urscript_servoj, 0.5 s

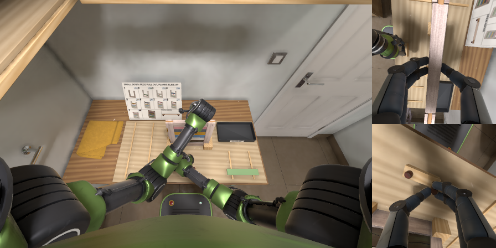R joints -50 -1 79 -33 -91 -66, 334 5 79, -4 6 -100, -50 87 7, 2, tips 0 -13 144, 12 5 145, -12 7 146. L joints -39 15 99 -32 -86 -152, 512 -25 328, 0 20 -98, 100 -1 0, 17, tips 0 18 145, 12 -16 146, -12 -16 146. Torso joints 834. Base. Head 0 60. Camera 99 0 1042, 49 0 -87, 0 -100 0
servoj([-0.8810, -0.0244, 1.3714, -0.5813, -1.5915, -1.1492]) # right
rq_move(251) # right
set_thumb([0.000, -0.013, 0.144]) # right
set_index([0.012, 0.005, 0.145]) # right
set_middle([-0.012, 0.007, 0.146]) # right
servoj([-0.6797, 0.2627, 1.7249, -0.5518, -1.5040, -2.6442]) # left
rq_move(220) # left
set_thumb([0.000, 0.018, 0.145]) # left
set_index([0.012, -0.016, 0.146]) # left
set_middle([-0.012, -0.016, 0.146]) # left
set_torso([0.834])
set_base([0.000, 0.000, 0.0000])
set_head([0.0001, 1.0521])

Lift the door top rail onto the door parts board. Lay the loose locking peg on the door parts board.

servoj([-0.8826, -0.0178, 1.3463, -0.5805, -1.5772, -1.1377]) # right
rq_move(255) # right
set_thumb([0.000, 0.004, 0.136]) # right
set_index([0.012, -0.010, 0.138]) # right
set_middle([-0.012, -0.012, 0.136]) # right
rq_move(251) # left
set_thumb([0.000, 0.009, 0.142]) # left
set_index([0.012, -0.007, 0.142]) # left
set_middle([-0.012, -0.008, 0.143]) # left
set_base([0.000, 0.000, 0.0003])
set_head([0.0015, 1.0520])
